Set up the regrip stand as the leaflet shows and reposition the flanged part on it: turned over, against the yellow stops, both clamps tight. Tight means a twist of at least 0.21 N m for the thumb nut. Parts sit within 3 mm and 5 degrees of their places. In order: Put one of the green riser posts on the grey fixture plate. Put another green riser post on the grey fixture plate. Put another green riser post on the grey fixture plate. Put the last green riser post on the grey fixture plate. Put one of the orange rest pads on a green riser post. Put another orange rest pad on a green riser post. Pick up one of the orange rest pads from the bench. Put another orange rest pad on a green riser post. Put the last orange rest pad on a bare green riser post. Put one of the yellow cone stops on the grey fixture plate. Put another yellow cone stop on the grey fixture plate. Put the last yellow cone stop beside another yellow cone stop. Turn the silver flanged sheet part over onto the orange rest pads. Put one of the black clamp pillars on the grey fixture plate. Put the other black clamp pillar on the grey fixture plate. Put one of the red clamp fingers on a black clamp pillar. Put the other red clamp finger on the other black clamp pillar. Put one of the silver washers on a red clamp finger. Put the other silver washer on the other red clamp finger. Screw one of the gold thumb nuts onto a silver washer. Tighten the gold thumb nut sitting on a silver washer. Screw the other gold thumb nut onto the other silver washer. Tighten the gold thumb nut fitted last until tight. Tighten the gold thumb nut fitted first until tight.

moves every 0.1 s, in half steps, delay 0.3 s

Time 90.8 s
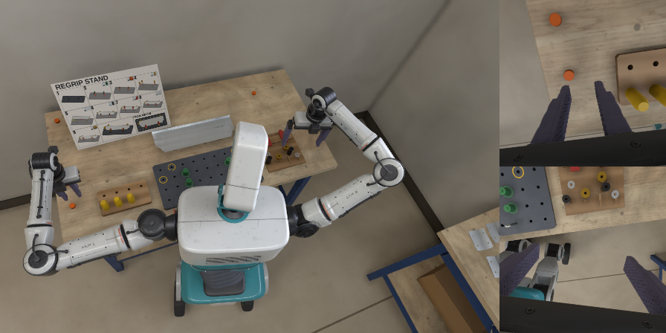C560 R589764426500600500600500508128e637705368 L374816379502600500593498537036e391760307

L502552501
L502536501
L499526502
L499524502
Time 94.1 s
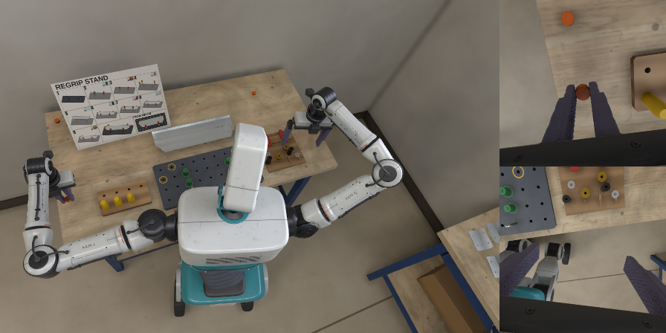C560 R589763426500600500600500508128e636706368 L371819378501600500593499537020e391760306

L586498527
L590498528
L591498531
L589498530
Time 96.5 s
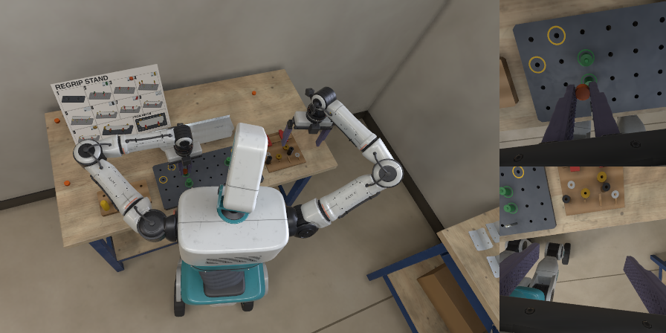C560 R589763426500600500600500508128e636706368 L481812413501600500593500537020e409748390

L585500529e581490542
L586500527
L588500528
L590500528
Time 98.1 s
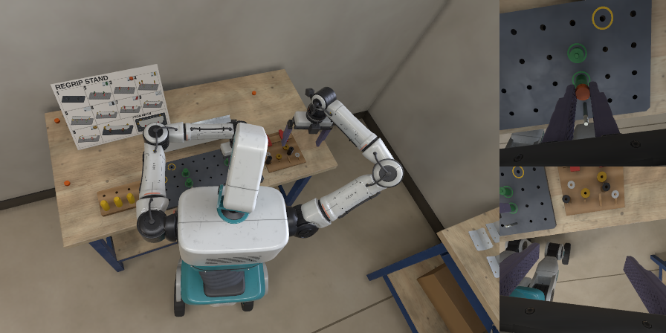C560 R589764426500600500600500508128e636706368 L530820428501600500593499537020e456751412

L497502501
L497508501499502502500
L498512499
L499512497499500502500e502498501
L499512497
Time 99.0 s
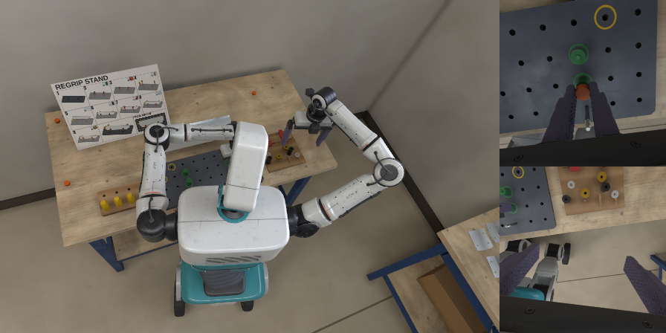C560 R589764426500600500600500508128e637705368 L529824428500600500593500536020e456751412

L499506502
L499506502
L500508500
L498510499
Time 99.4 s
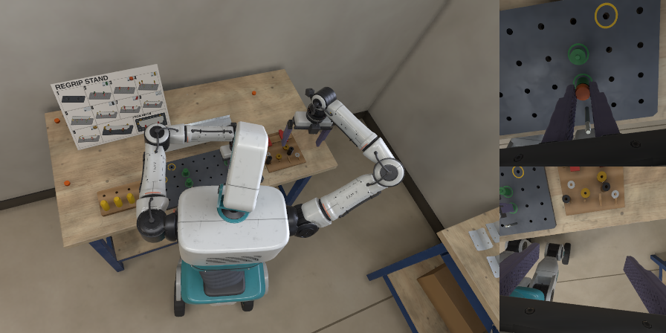C560 R589764426500600500600500508128e637705368 L529825427500600499593500536020e456752412

L498510499
L500500500500500500500
hold
hold
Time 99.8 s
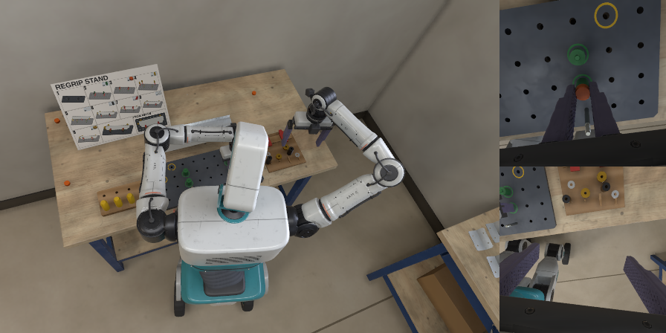C560 R589763426500600500600500508128e637705368 L529826428501600500593500536020e456753412

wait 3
L497500501499500502516
hold
hold
L500500500
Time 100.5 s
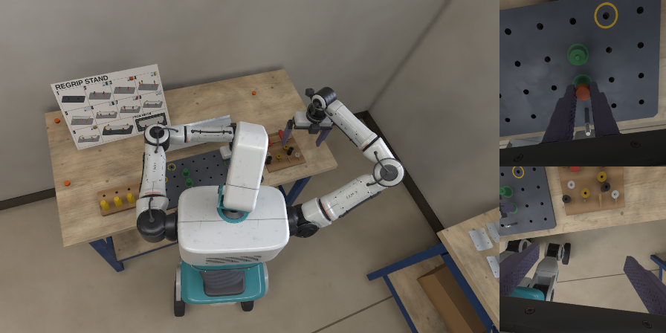C560 R589764426500600500600500508128e637705368 L529826428500600500593500536020e456753412

hold
hold
L500480500
L501458498
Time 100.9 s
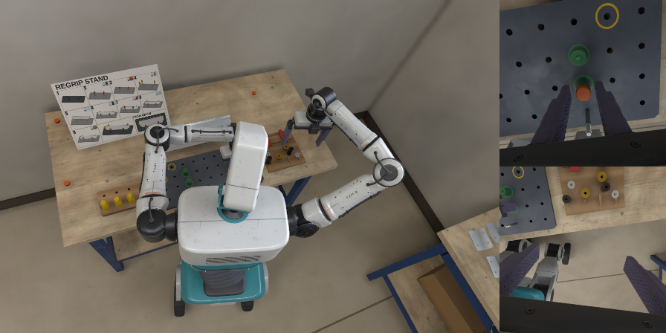C560 R589764426500600500600500508128e637705368 L529826428500600499593501536036e456753412

L491446497
L476448496
L449466493
L428486488
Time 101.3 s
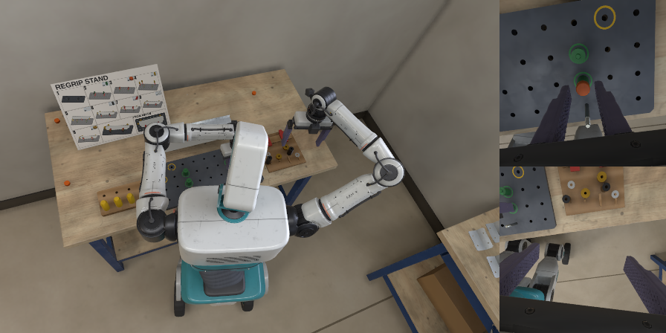C560 R589764426500600500600500508128e637705368 L529820427500600500593500536036e456751412

L416496486e418494479
L412498487
L412498487
L412500487
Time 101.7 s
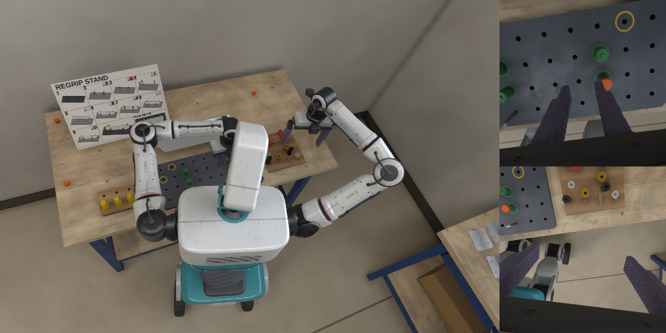C560 R589764426500600500600500508128e637705368 L517814426500600500593500536036e446747410

L412498485
L412496485
L412496487e429498448
L410500486
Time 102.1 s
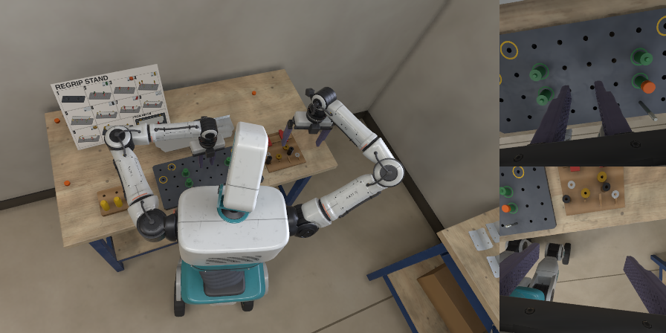C560 R589764426499600500600501508128e637705368 L497814423500600500593500536036e427747404

L412500485
L414502486
L414502486
L413500483
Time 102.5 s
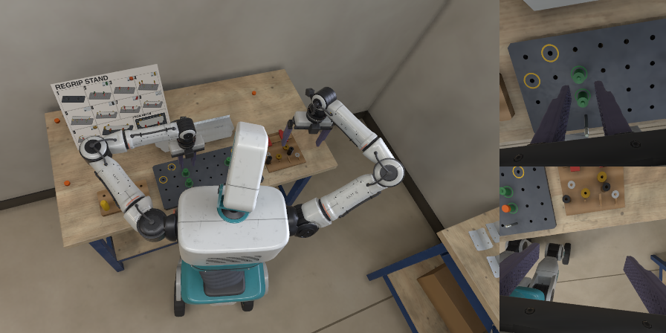C560 R589764426499600500600501508128e637705368 L478813420500600500593500536036e411748392

L410500484e455502428
L410500486
L410498486
L410498486
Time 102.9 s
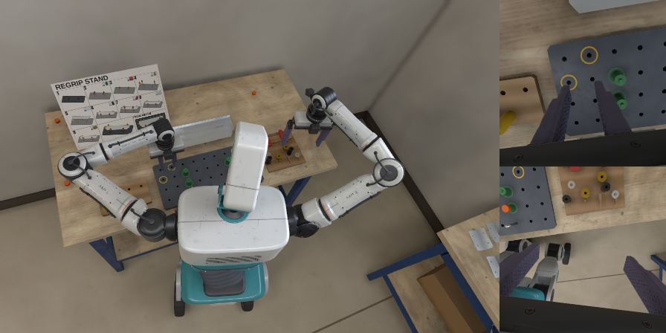C560 R589764426499600500600501508128e637705368 L459813417500600500593500536036e398750377

L412498487
L414498486
L416500486
L415500488
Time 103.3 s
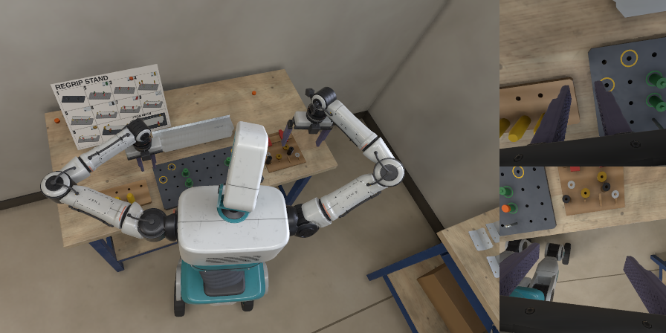C560 R589764426500600500600500508128e637705368 L439813414500600500593500536036e390752361

L412500487
L410500486
L410500484
L412498485
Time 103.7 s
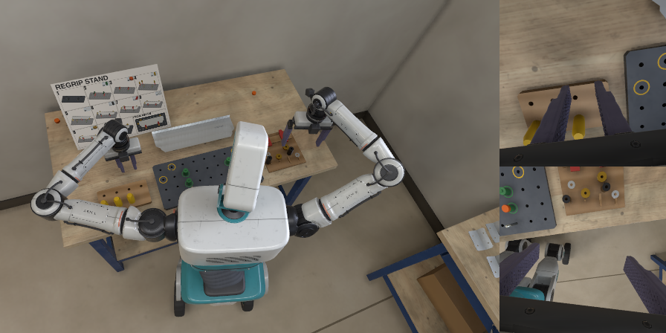C560 R589764426500600500600500508128e637705368 L420813411500600500593500536036e386754347

L412498485
L410500484
L410502486
L410502486
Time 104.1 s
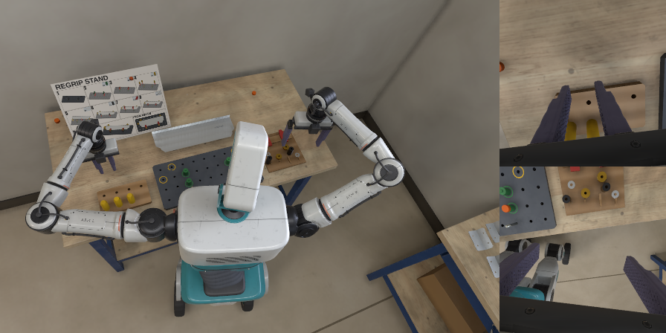C560 R589764426500600500600500508128e637705368 L400813408500600499593500536036e385755337

L410500484
L410500484
L414502486
L420506488
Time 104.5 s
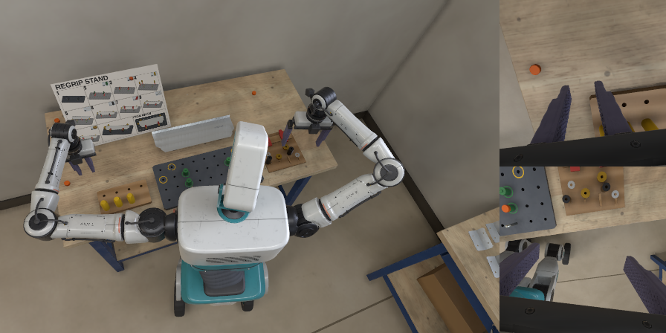C560 R589764426500600500600500508128e637705368 L383813406500600499593500536036e385755332

L436522491
L454542493
L476558496
L492564497
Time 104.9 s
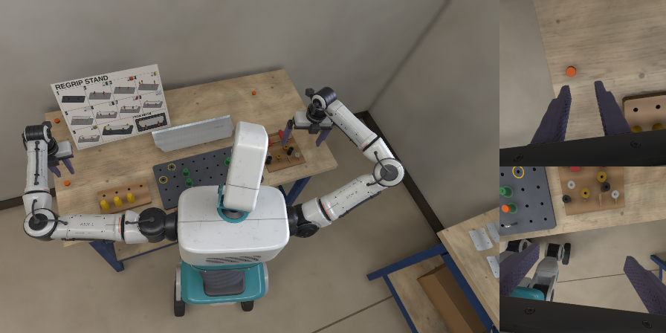C560 R589764426500600500600500508128e637705368 L364813403501600499593500536036e385755332

L498552499
L500536500
L500528500
L500526500
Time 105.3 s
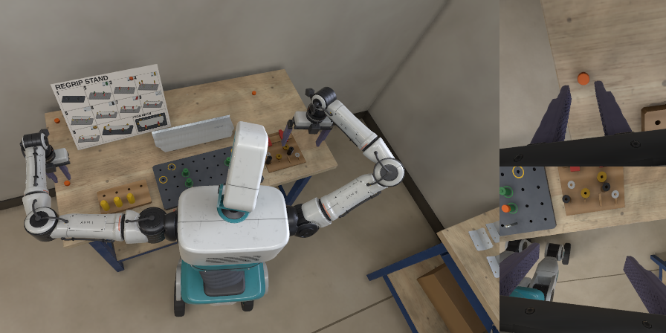C560 R589764426500600500600500508128e637705368 L358826401500600499593500536036e385756332

L500522500
L500518500
L500514500
L500508500
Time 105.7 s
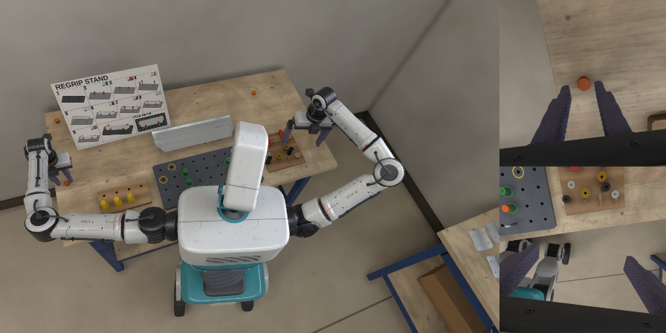C560 R589764426500600500600500508128e637705368 L358833402500600499593501536036e385756332

hold
hold
L500502500
L501506503
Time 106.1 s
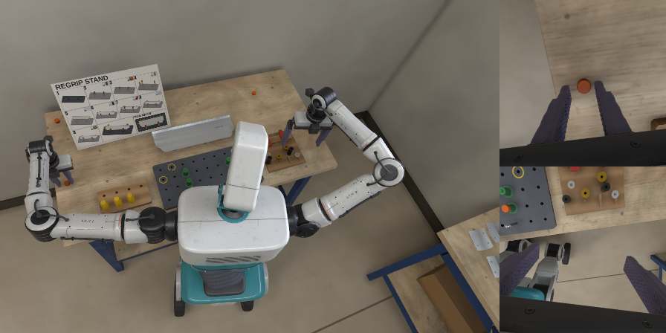C560 R589764426500600500600500508128e637705368 L358835401500600499593501536036e385757333

L501508503
L501508504
L501510504
L503510505
L501508503
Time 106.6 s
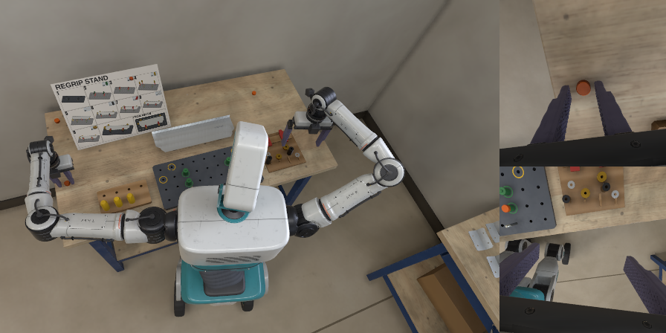C560 R589764426500600500600500508128e637705368 L358836402500600499593501536036e385757333

L501504503
hold
L500500500
hold
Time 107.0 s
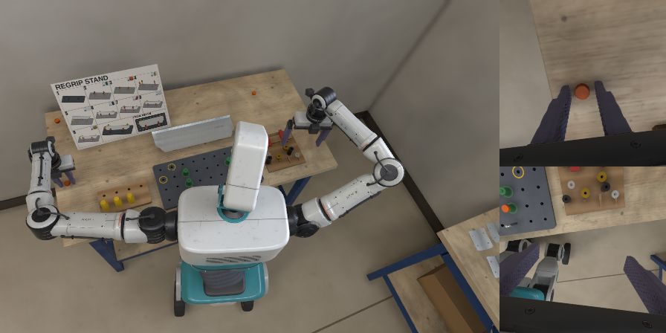C560 R589764426500600500600500508128e637705368 L358838403500600499593501536036e385757334

hold
L500500500500500500464
hold
hold
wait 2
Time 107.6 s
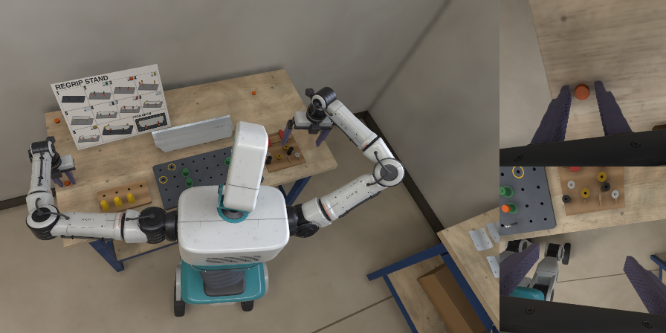C560 R589764426500600500600500508128e637705368 L358838403500600499593501536033e385757334

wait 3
L500494500
L500484500
L500470500
L500454500
L502436501
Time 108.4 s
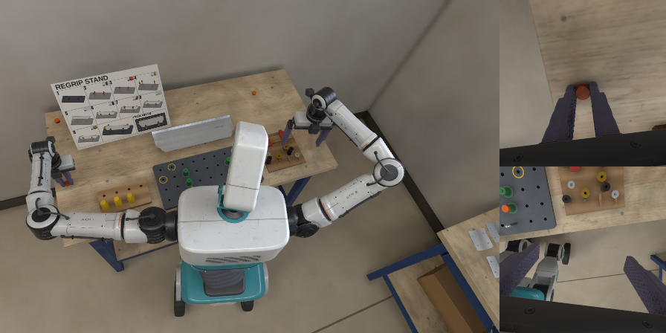C560 R589764426500600500600500508128e637705368 L358838403500600499593501536021e385757334

L506424502
L516430503
L530446504
L552466503
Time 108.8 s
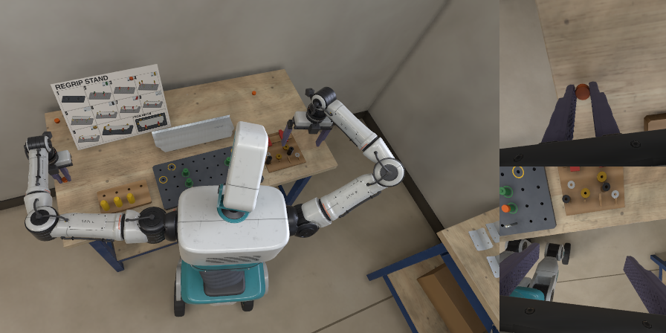C560 R589764426500600500600500508128e637705368 L358828403499600500593501536021e385756333

L571482503
L583494503
L589500505
L591500505
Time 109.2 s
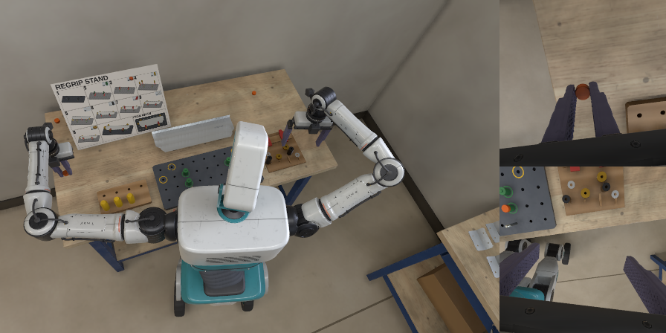C560 R589764426500600500600500508128e637705368 L365816404499600500593501536021e385755332

L590498507
L589500505
L589502505
L589502505
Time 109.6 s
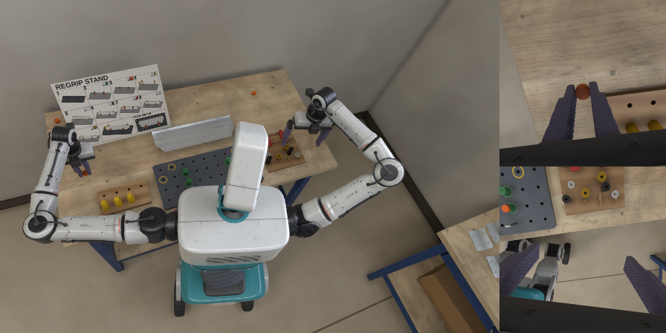C560 R589764426500600500600500508128e637705368 L384815404499600500593501536021e385755330

L589500505
L589498507
L589496507
Re500500500 L587496506e503496547
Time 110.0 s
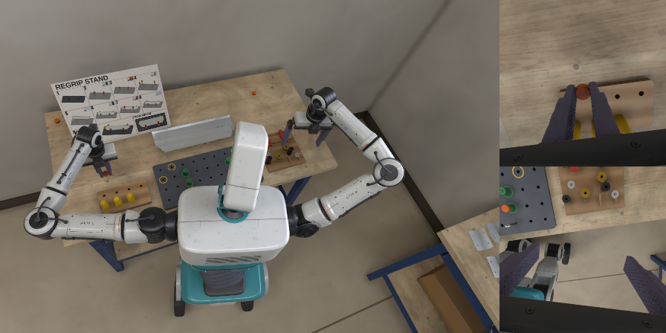C560 R589764426500600500600500508128e637705368 L404815405499600500593501536021e385755333

L585498505
L587498506
L587502504
L589502505
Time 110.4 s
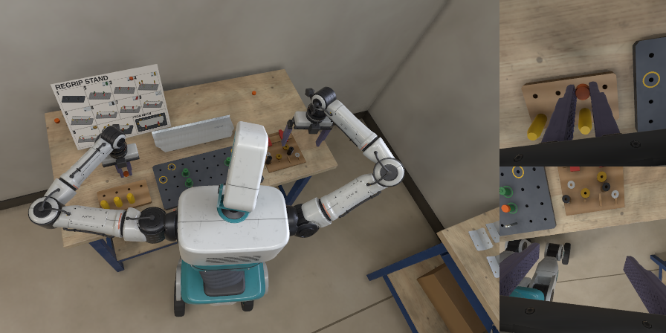C560 R589764426500600500600500508128e637705368 L423814406499600499593501536021e386756343

L592502504
L591500505
L590498507
L590500507e544494582
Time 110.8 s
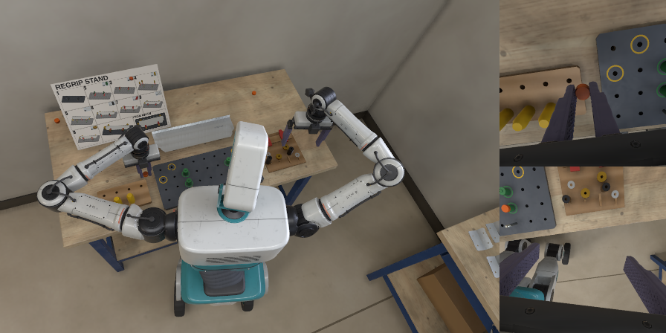C560 R589764426500600500600500508128e637705368 L442814407499600499593501536021e388755357

L591502505
L589502507
L584504507
L568510506
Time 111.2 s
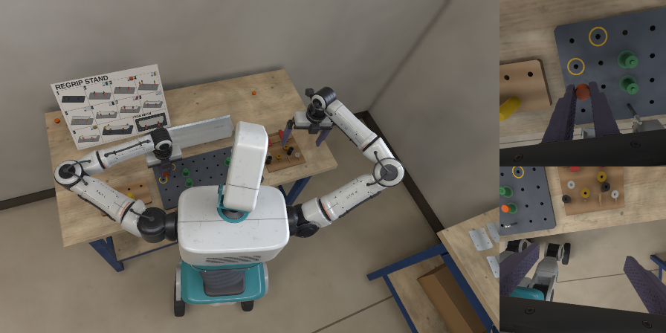C560 R589763426500600500600500508128e637705368 L462814408499600499593501536021e396755375

L549518504
L525526502e518506517
L508528501
L500522500
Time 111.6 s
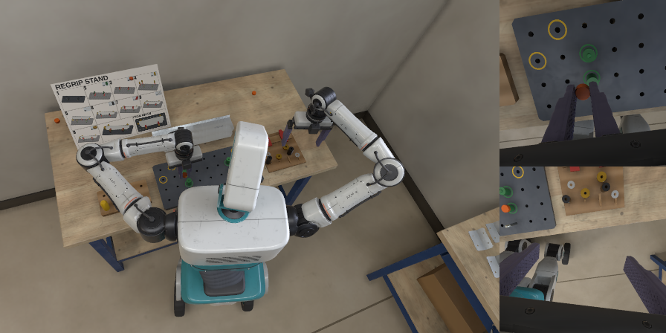C560 R589764426500600500600500508128e637705368 L480816409499600499593501536021e408755390

L498516499
L498510499
L501506498
hold
